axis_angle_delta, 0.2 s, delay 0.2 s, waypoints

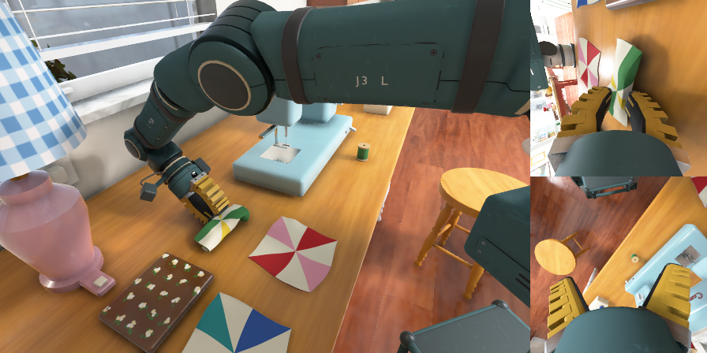R 464 21 314, 0 0 -100, 0 100 0, 87. L 443 499 33, -56 -52 -64, 47 44 -77, 22. Camera -21 513 402, 81 -21 -54, -28 -96 -4

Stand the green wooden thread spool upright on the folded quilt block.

right position: 0.0 0.0 0.0; gripper: 8.7
left position: 1.1 1.0 0.6; rotation: 0.68 -0.73 0.00 5.1; gripper: 2.0
